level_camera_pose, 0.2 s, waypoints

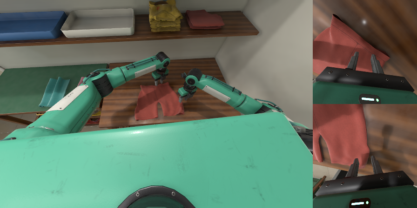R 185 637 350, -6 99 -11, 89 10 44, 37. L 18 642 500, -8 100 -3, 82 8 57, 37. Base. Camera 1466, 0 90 45, 100 0 0
R546659338494599489589510544037 L505661375492600497582508557037 B500500500

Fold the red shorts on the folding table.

R547660333496600493595506531041 L513661375494600502587504548040
